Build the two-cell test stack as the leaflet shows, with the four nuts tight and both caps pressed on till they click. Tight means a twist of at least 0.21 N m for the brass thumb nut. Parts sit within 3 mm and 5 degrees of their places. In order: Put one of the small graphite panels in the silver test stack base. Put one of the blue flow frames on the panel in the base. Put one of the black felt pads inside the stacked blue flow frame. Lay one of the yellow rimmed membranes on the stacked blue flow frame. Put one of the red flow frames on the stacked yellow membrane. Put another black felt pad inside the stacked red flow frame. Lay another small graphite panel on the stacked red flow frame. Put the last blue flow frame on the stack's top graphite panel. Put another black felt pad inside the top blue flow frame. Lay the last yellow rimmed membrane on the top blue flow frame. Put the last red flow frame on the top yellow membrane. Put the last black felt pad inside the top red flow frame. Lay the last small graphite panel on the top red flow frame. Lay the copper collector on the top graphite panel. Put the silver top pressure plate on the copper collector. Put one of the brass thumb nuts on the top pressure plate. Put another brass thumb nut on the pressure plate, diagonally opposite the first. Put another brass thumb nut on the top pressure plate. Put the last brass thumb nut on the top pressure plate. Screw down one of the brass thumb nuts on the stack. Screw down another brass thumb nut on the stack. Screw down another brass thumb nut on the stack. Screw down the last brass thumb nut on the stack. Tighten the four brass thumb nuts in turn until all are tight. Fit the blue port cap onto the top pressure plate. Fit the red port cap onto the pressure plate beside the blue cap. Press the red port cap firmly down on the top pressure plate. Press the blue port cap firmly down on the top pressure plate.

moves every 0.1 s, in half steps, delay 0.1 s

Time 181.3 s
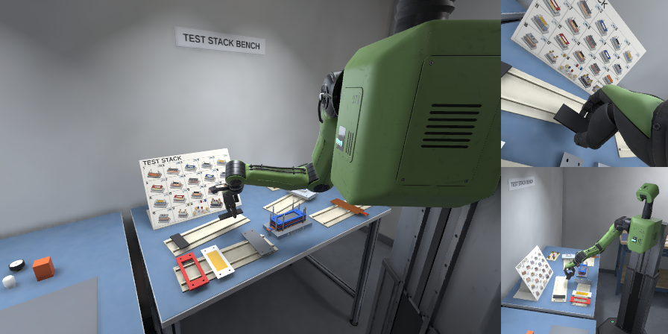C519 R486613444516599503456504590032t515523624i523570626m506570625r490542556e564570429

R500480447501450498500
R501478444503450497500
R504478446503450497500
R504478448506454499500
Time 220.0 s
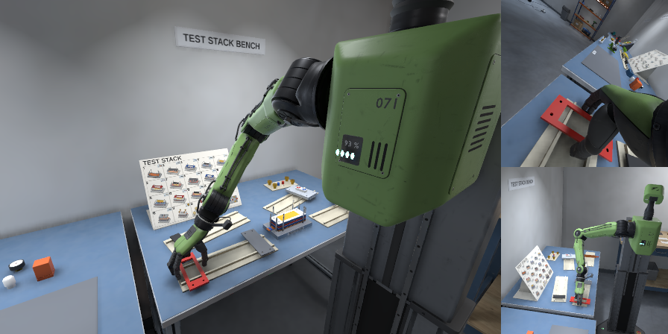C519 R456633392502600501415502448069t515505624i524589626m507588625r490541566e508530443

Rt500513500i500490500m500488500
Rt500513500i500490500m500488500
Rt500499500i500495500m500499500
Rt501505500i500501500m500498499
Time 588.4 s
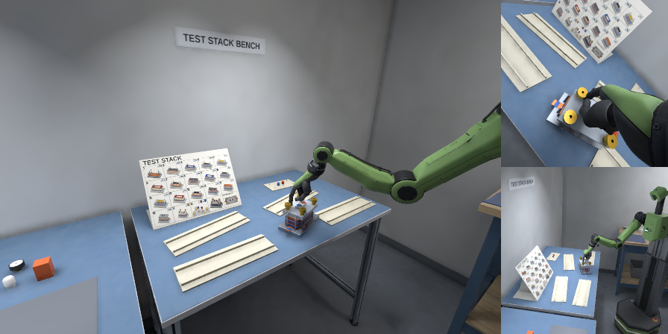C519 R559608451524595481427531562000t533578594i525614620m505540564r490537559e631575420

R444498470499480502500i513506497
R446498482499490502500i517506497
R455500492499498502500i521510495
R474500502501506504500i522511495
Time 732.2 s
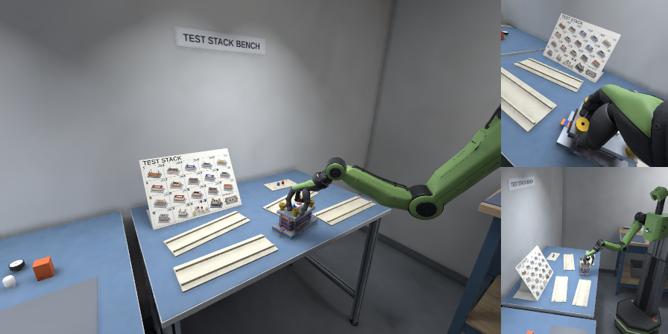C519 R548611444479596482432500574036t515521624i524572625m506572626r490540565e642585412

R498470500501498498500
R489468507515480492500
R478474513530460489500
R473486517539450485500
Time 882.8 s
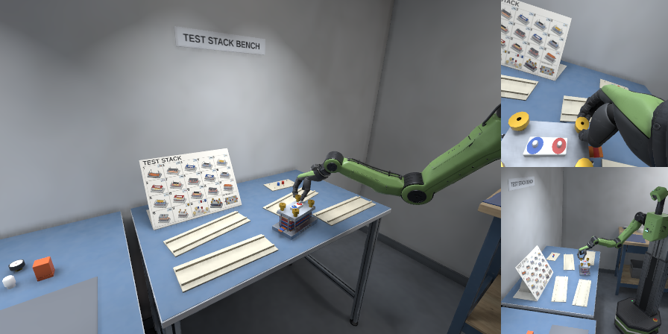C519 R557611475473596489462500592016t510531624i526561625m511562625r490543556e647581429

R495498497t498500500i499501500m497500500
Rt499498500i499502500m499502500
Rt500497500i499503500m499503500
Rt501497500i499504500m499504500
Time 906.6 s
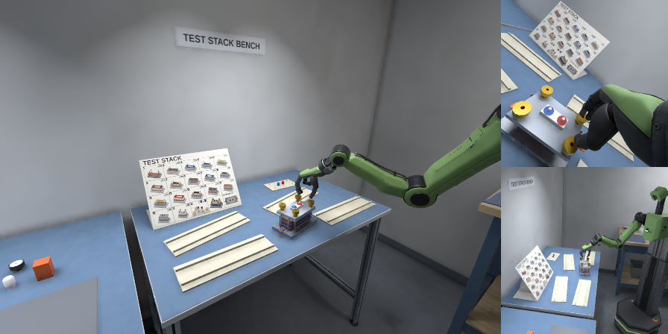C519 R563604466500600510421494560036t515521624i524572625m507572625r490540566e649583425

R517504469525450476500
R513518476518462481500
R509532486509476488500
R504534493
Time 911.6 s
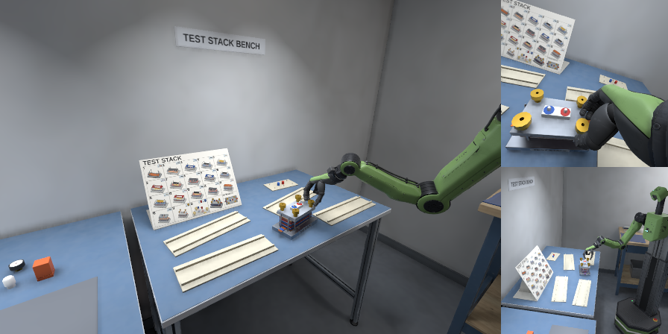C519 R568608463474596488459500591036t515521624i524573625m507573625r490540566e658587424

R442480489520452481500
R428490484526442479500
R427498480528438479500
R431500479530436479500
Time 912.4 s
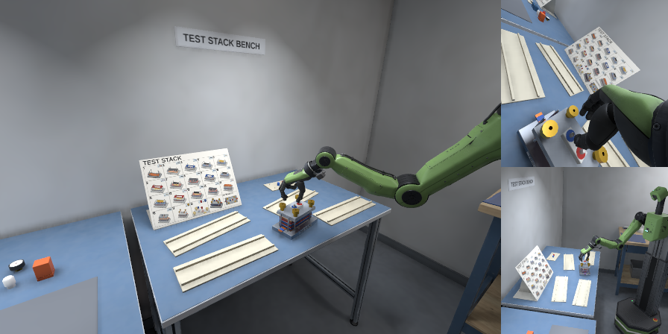C519 R542605457502598518404496529036t515521624i524573625m507573625r490540566e629576417

R468528485516468490500
R486532491509484496500
R495524497
R500516498500500500500
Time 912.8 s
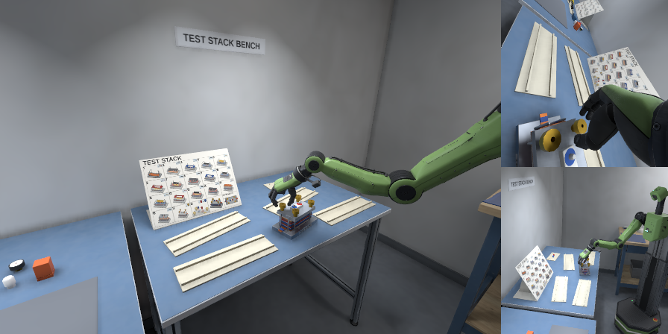C519 R536611455503596529400500508036t515521624i524573625m507573625r490540566e626574416

hold
hold
hold
R502498500t500504500i500497500m500497500
R502496500t500512500i500489500m500489500
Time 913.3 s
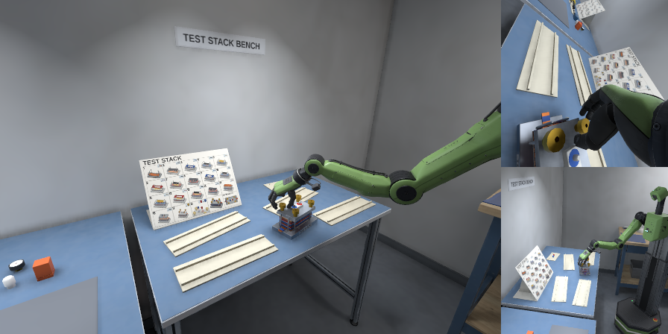C519 R536612455503596529400500509036t515521624i524572625m507573625r490540566e626574416

R500496502500502500500m500489500
Rt500511500i500489500m500489500
Rt501507498i499500500m499498499
R500500500498502500500t502523491i498493497m499492495r500500497
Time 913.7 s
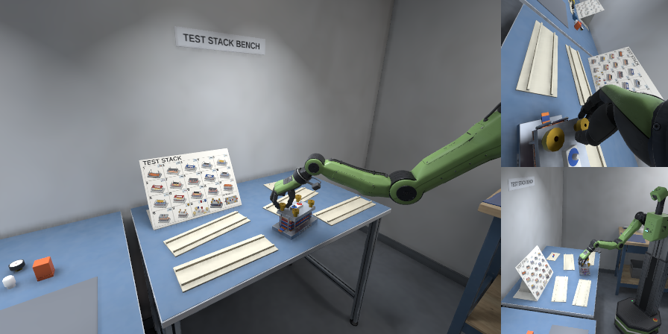C519 R536611455503596528400500509021t515527626i525563626m507564626r490540566e626574416

R500502502494508501500t504536483i497487494m499486492
R499500502490514502500t505538481i497483493m499483491r500500497
R497496505484522504500t505538482i497481493m499481492r500500497
R497496507479532505500m499481491r500500497
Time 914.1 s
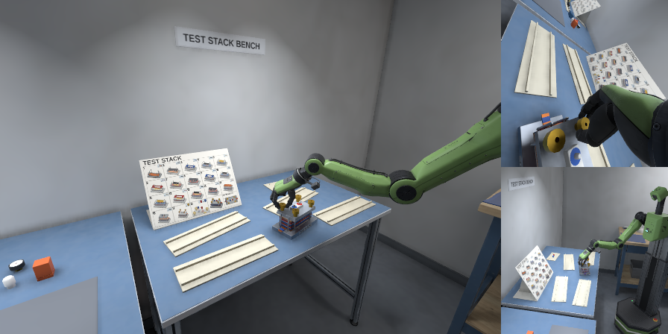C519 R536611455504597523401500517019t515530624i523563625m506565625r490540563e626573417

R498496509477536507500
R500496508478536509500i498484494r500500497
R500496510478538511500
R502498510478538511500
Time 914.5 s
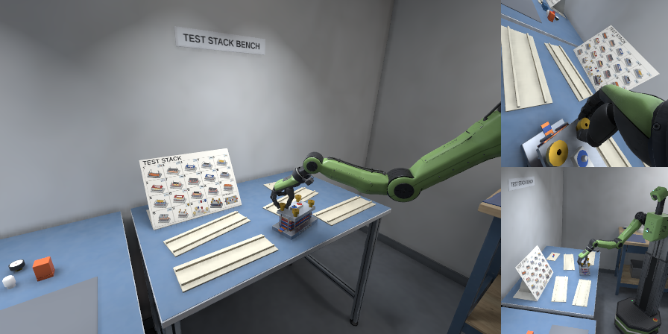C519 R536611455502600505409500541017t512531624i524560624m508565624r490540559e626573418

R504498509478538513500t509538482i497487495m497480492r500501498
R505498511479538515500
R507498511479538517500
R507498511481536517500t514537482m499478490r500501499
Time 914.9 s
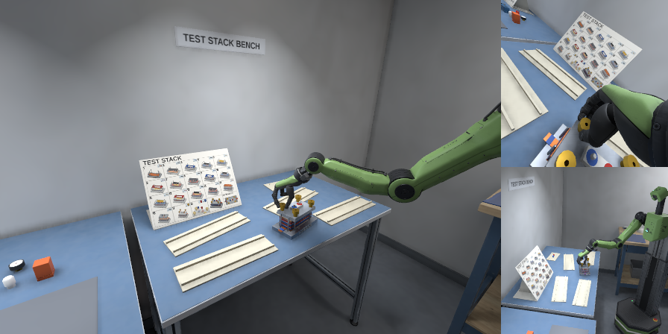C519 R536611454491599490423500564016t507531623i524559624m505566625r490541557e628574418

R507500513485528514500
R509500510488522511500t518537482m500477489r499501499
R506500509494514508500
Ri496486494r500501499
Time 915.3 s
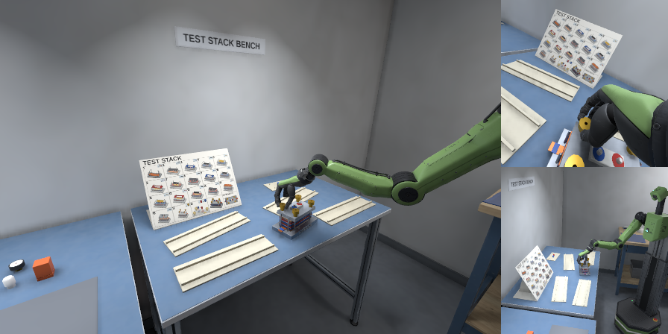C519 R536611455479596482436500577015t507533622i525559625m503566625r490542556e631577418

hold
Rt518536483
Rt515528489i497489495m501483492
Rt505510498i499496499m501494498
Rt500499500i500501500m500501500
Rt500498500i500502500m500502500
Rt501497500i500503500m499503500
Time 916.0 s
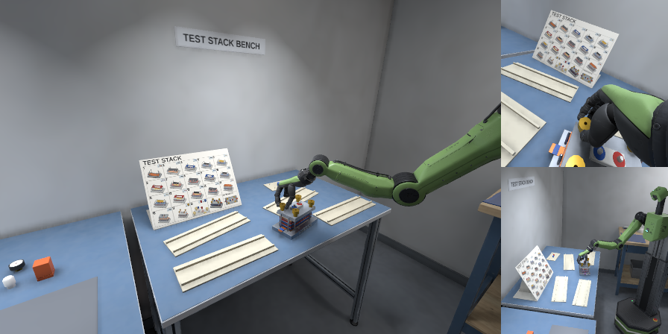C519 R536611455478596482436500577018t506531623i525561625m504567625r490543555e631577418

Rt501497500i500504500m499504500
Rt504491501i500509500m501506500r500498505
Rt506492501i499510500m502503500r500497506
Rt506495501i499506500r500497507
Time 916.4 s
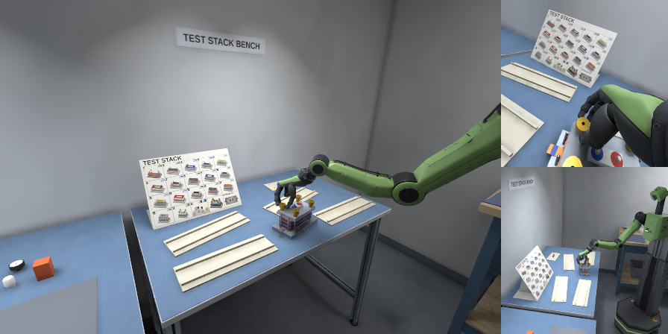C519 R537611456478596482437500578031t509524624i525568625m504572625r490542558e631577419

R498500499m502499500r500499506
Rt502500500i499499500
R500496500r500500503
R500492500t501500500
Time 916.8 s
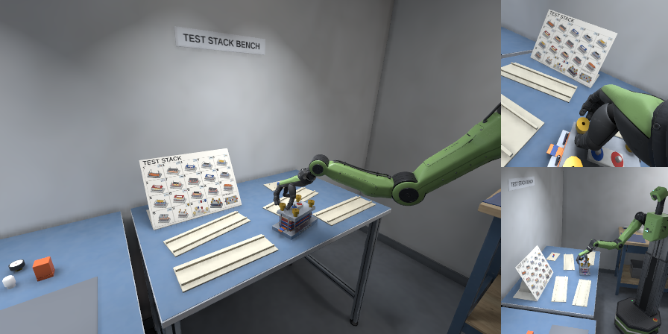C519 R536611456478596482437500578036t514521624i524572625m506572625r490540565e631576419

R500484500r500500501
R505474503503498497500
R521472518516486488500
R536474532528472481500
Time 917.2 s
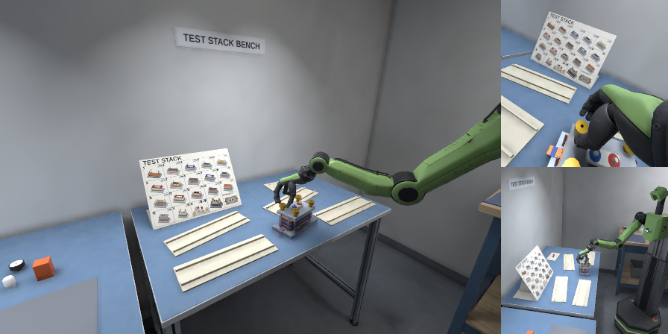C519 R537607457480597484435499576036t515521624i524572625m506572625r490540566e631576420

R547486542535464475500
R552496545537460473500
R551500543536460471500
R549502542535460473500
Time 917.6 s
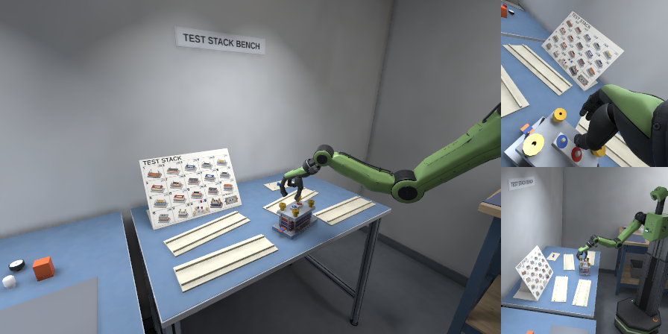C519 R548605467499600507417495555036t515521624i524572625m506572625r490540566e636577425

R539516534526470479500
R523530521515482486500
R511532510506492492500
R503526503
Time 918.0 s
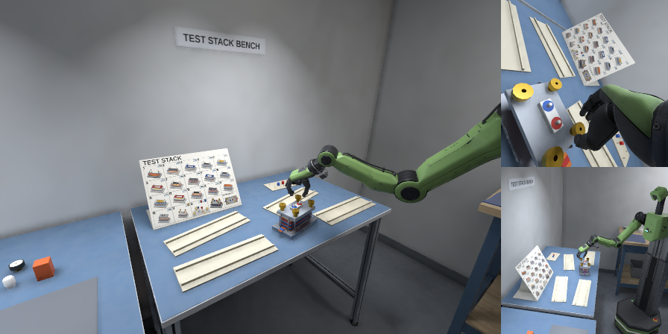C519 R556609473510596525407500537036t515521624i524572625m506572625r490540566e640578426

R500514500500500500500
hold
hold
R500498500
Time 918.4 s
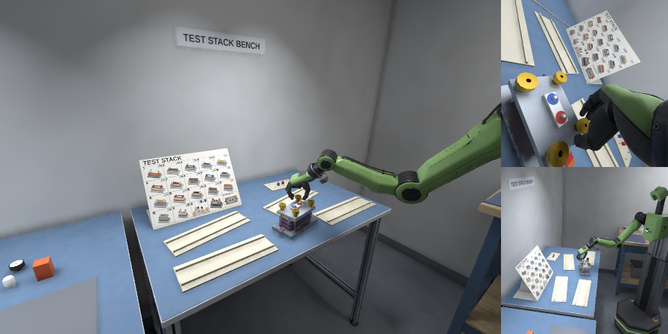C519 R556611474510596525407500537036t515521624i524572625m506572625r490540566e640579426

Rt500503500i500496500m500496500
Rt500511500i500488500m500488500
Rt500511500m500488500
Rt500511500i500489500m500489500
R500500500500502502500t501506499i499497499m500496498
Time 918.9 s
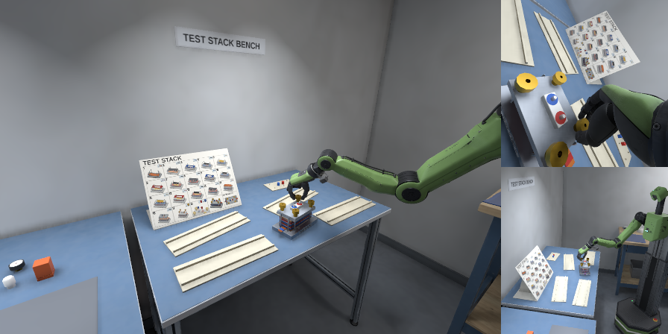C519 R556611474510596525407500537021t515527625i524563626m507564627r490540566e640578426

Rt502521492i498491496m499489494r500500498
R502502501498502500500t505536484i497484493m499483490r500500497
R500500502496508501500t505538481i497481492m499480489
R499498502491514504500t505539482i497480492m499479490r500500497
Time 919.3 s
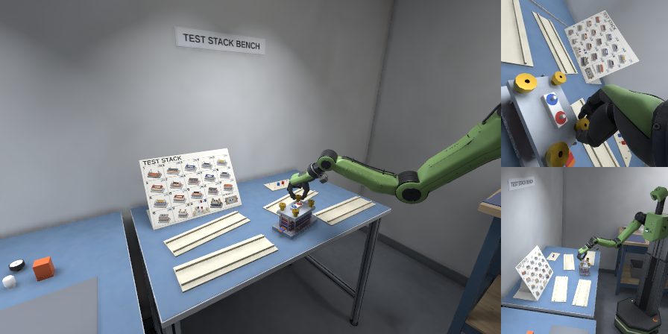C519 R556611474510597523408500540018t514530624i525562625m507564625r490540563e640578426

R499498504485524508500r500500497
R501498504482532510500
R501498506480536513500t507539481i495483493r500500497
R503498505481536515500
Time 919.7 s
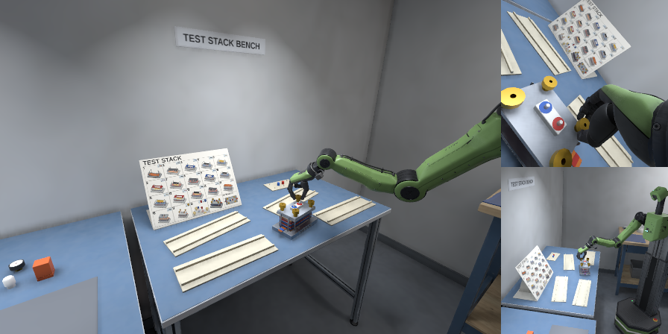C519 R556611474506599509419499559017t510529624i526560625m509563625r490540560e640577428

R503498505483536514500t511539481r500501497
R506498507481536517500
R505498505484538518500t515539481r500501498
R505498505484536520500
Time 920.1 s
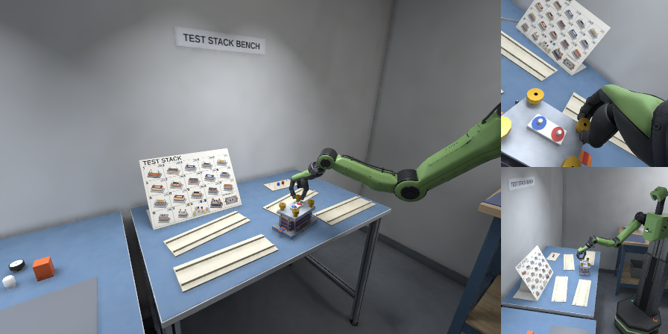C519 R556611474494600496438500578016t507530623i525560625m509564625r490541557e641578429

R507500504485536522500t518538481i496483493m496478489r500501499
R507500504487534524500
R507500504489528521500t521538481m495476488r500502499
R505500503492520516500
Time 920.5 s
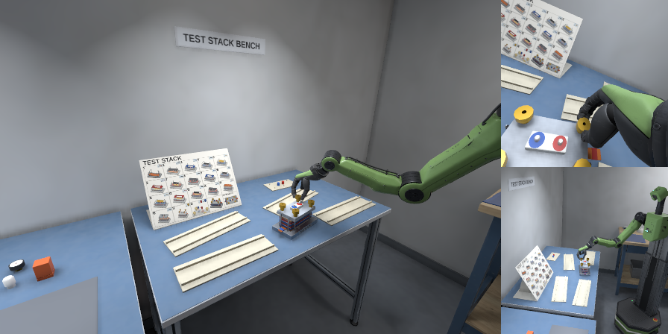C519 R556611474476597489458499591015t505532622i526560625m510565626r490542556e646580428

Rt523537481i494482492m495475487
R501498504499504502500i494479491m503483492
hold
Rt521536481i494476489
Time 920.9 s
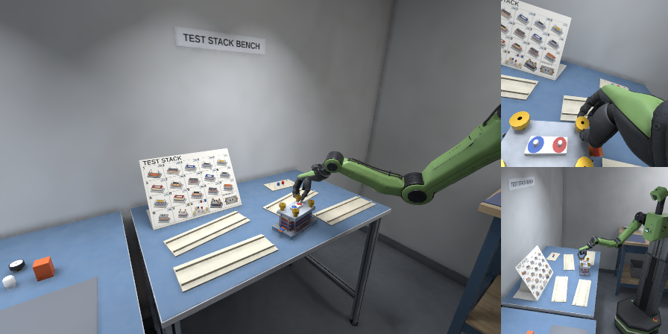C519 R558611475473596489462500592013t510533623i528562626m506560624r490543556e647581428

R494498499500500502500t514528489i493480492m500488494
Rt505510497i498493498m499495498
Rt498500500i506498500m499502500
Rt498499500i503500500m499504501
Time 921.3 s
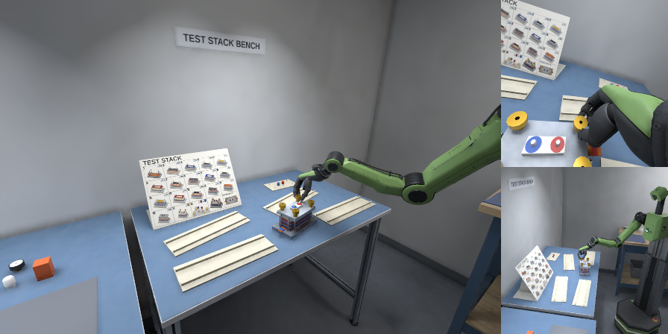C519 R558611475472595489462500593016t511530623i526565626m505558624r490543556e647581429

R491498496t499498499i502502499m500506500
Rt501497499i501504499m500505500
Rt505491501i499509500m501511501r500498504
R498500500t507491501i497507500m502512501r500497506
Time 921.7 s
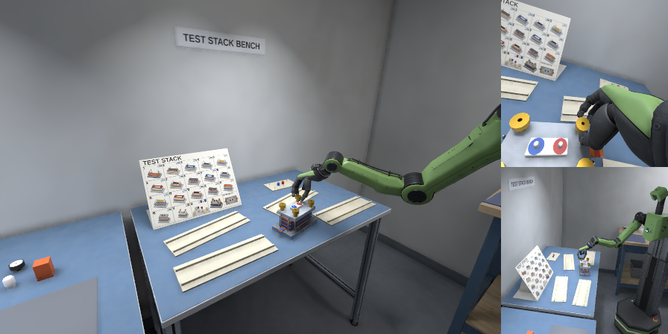C519 R557611475472595489462500593027t509526623i527569626m505566624r490543556e647581428

R500500500t506494502i497504500m502509501r500498507
Rt503499501m501501501r500499506
Rr500500504
R500496500t500502500i499499500r500500503
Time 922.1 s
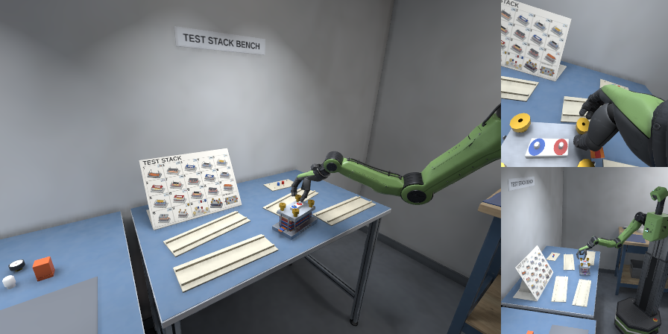C519 R557611475472595489462500592037t515520624i525573626m507573626r490541564e647581429

R500492500
R500484500
R501476498501498498500
R507470488509482488500
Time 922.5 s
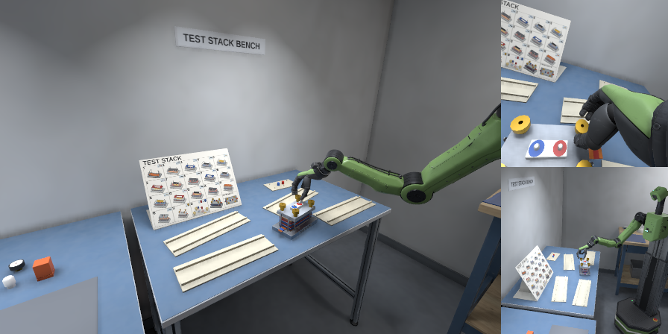C519 R557608475473596489462499592036t515521624i524572626m507572626r490541566e647580429

R511472477520464479500
R515484470525454476500
R517496467527450473500
R519500467527450473500
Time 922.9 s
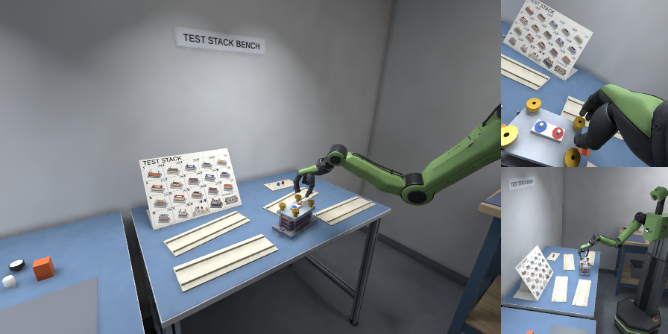C519 R561604470491600501434494575036t515521624i524572626m507572626r490541566e647582427

R519502467527448473500
R519502467525450476500
R519504469523452476500
R515518476518462481500
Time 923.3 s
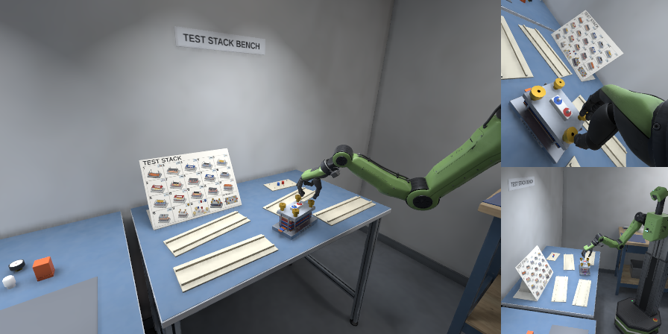C519 R566605464506598520410497544036t515521624i524572626m507572626r490541566e650585423

R509532486510476489500
R503534493503490495500
R500524498
R500514498
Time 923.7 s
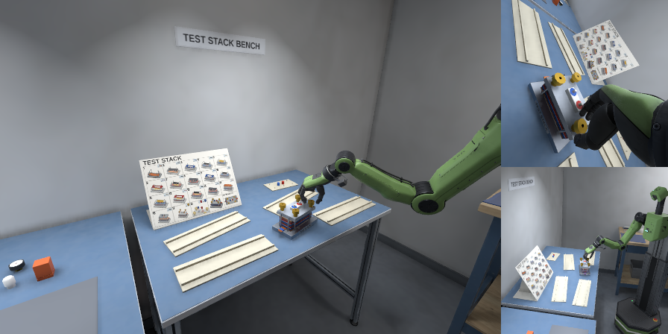C519 R567611462509596525406500534036t515521624i524572626m507572626r490541566e652586421

R500504498500500500500
hold
Ri501501500
Rt500504500i501496500m500495500
Rt500512500i501488500m500487499
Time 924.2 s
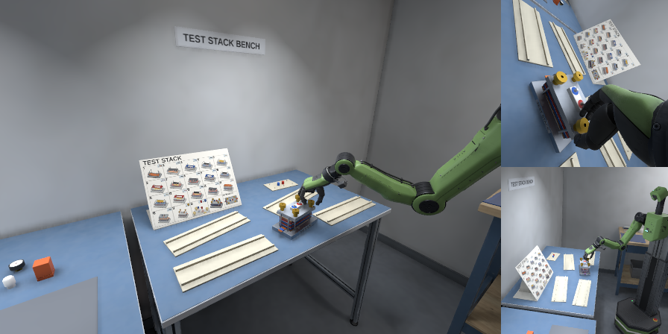C519 R567611462509596525406500534034t515522624i523570625m507571626r490541566e652586421

R498502500t500512500m500487499
R498502500t500511500i500494500m500494500
R500502500498502500500t501508497i499497498m499497498
Rt503524491i497490496m499490495r500500498
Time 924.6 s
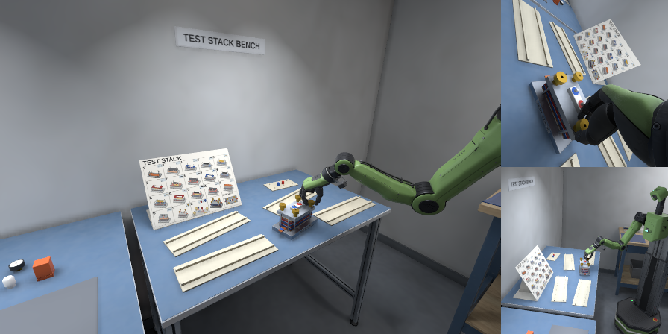C519 R567611462509597525406500535021t515528626i525563626m507564626r490541566e652586421

R500502500498502500500t505536483i497482493m499482491r500500497
R498500500496506501500t505539481i497480492m499481490
R499498502492514502500t506539481i497480492m499480490r500500497
R499498504485524508500r500500497
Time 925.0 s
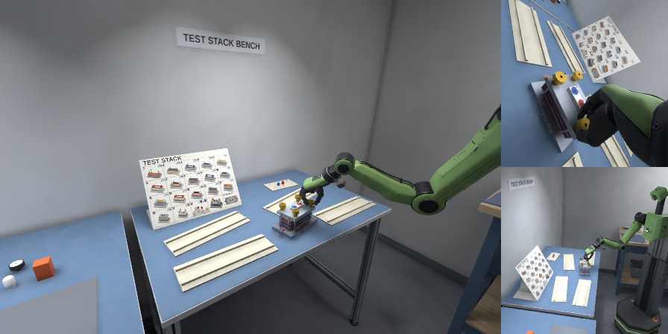C519 R567612462509597521408500540017t513530624i526561625m505563625r490541563e651586421

R499498506482534510500
R500498508480536513500i495483493r500500497
R502498508480538513500
R502498508481538515500t512539481r500501497
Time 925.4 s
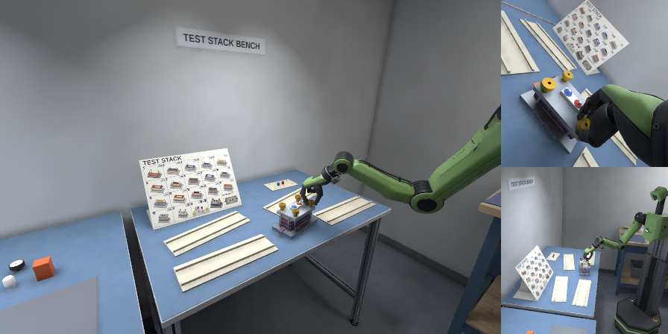C519 R567612462504600505421500562016t508530623i525559625m506564625r490541559e651585422

R504498509483538516500
R506498509484538518500t517539481r500501498
R506498509484538520500
R508500506485536522500
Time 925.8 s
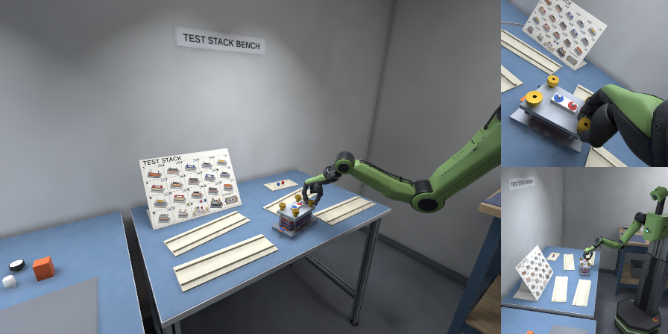C519 R567611462490599493440500580016t507531623i525560625m506564625r490542557e654586423

R508500506485534522500t519539481i496482493r500501499
R507500504488528519500
R505500505492520516500t520538481i495481492
R503500503496512509500
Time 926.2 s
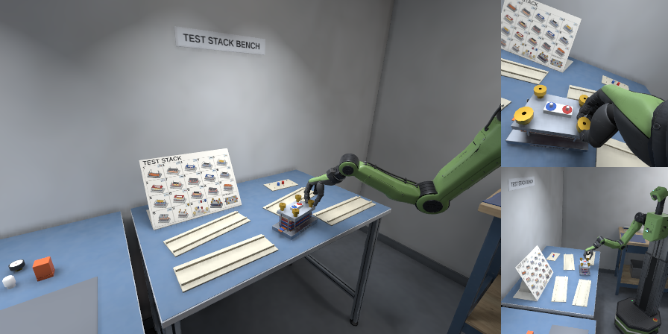C519 R568611462475596488457500590016t507531623i526560625m506564625r490543556e658587423

Rt521539480i494481491m499479490
hold
hold
Rt512521493i498489496m500489496
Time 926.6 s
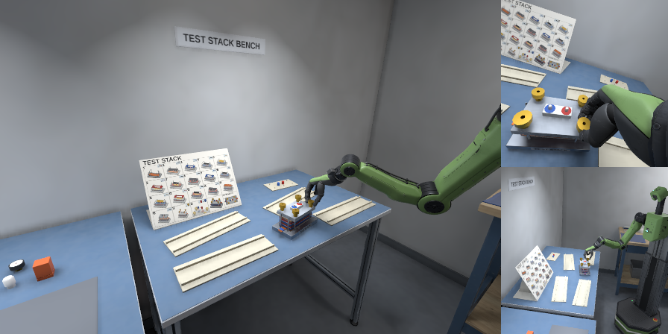C519 R568611462473596488458500591017t508531623i524561626m505564625r490543556e659587423

Rt499500500i501499500m501500500
Rt499499500i501501500m500501500
Rt500498500i500502500m500503500
Rt501497500i500504500m500504500
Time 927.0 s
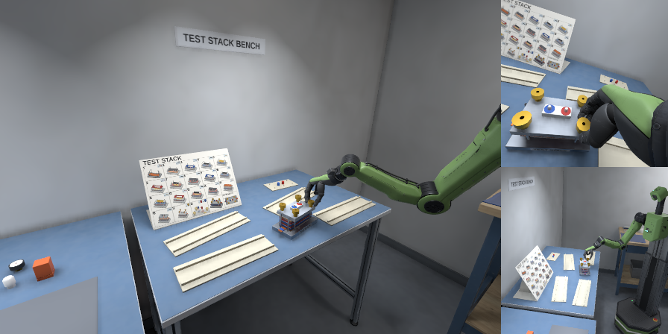C519 R568611463473596488459500591021t507528624i525563626m506565625r490543556e659587423

Rt503493500i500509499m500508500r500499502
Rt505492500i499510499r500499505
Rt506495500i499506499m500503500r500499506
Ri499502500r500499505
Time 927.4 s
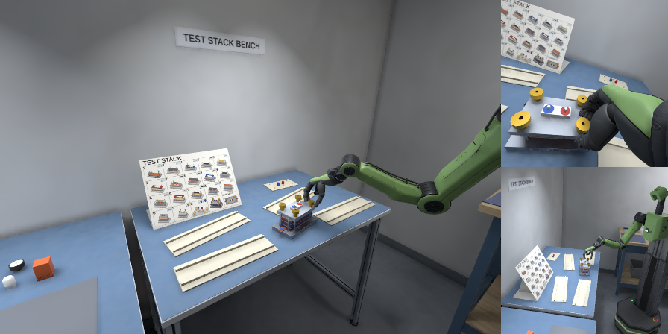C519 R568611463473595488459500591037t512521624i524572625m506573625r490542560e659587424

Rt503501500r500499505
R500498500r500499504
R500496500t501501501
R500490500
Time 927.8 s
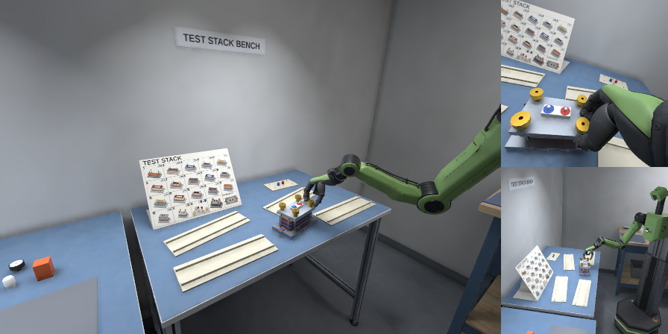C519 R568611463473595488459500591036t514521624i524572625m506572625r490540565e659587424

R500480498
R493472504506490492500
R482472512517474484500
R473478517524462478500
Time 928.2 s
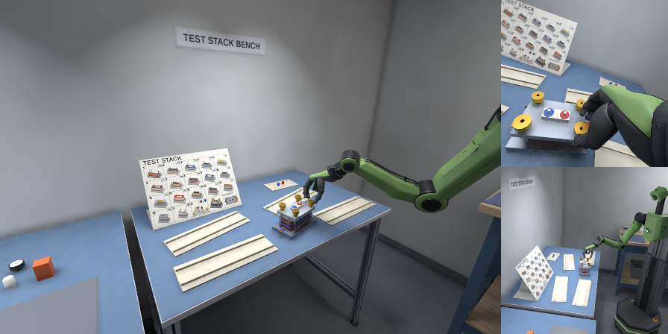C519 R566606464479597491451497587036t515522625i524572625m506572625r490540566e655586425

R470492519525456474500
R470498519527454473500
R470500519527452475500
R472500521527452475500
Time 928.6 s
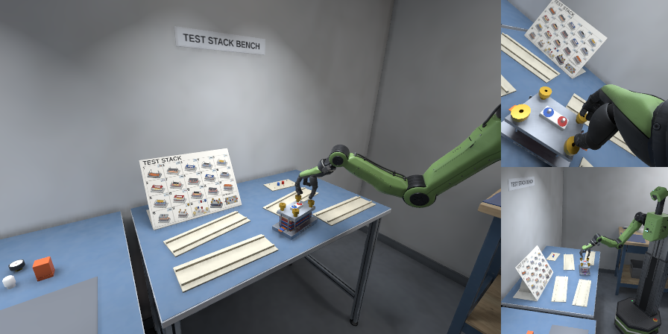C519 R561605469499600507424495564036t515522625i524572625m506572625r490540566e646581426

R472500521527452475500
R477508516522460478500
R486526510515472486500
R493532506507486494500
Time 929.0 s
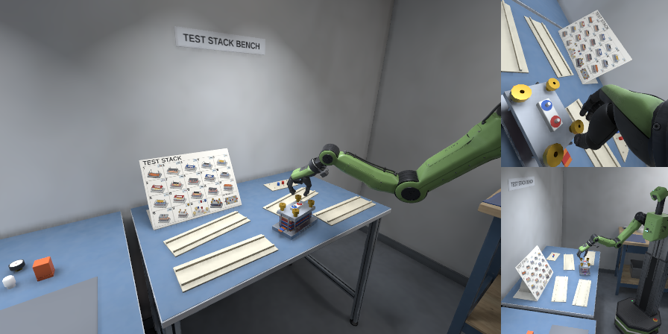C519 R556607473510597524408500539036t515522625i524572625m506572625r490540566e640578427

R499528502501494498500
R500518500
hold
hold
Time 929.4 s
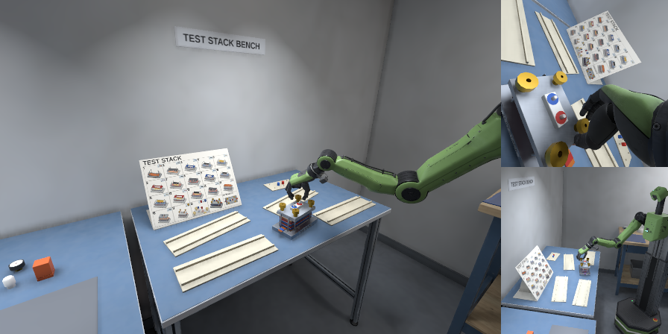C519 R556612474511596525407501537036t515522625i524572625m506572625r490540566e640578426

hold
R500498500500502502500t500509500i500492500m500492500
R500496502t500512500i500489500m500488500
R500498502500502502500t500513500i500488500m500488500
Rt500503499i500498500m500500499
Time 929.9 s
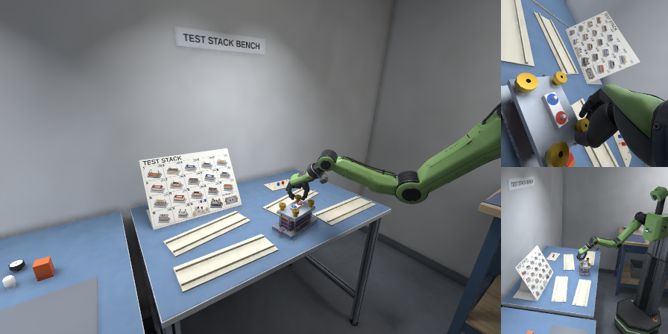C519 R556611474510596525407500537022t515528625i524564625m506565626r490540566e640579426

R500500500498502500500t502518494i499496498m500494496r500500499
Rt504533486i498489495m499487493r500500497
R499498502497506503500t505538481i497484493m499482491
R499496502493514504500r500500497
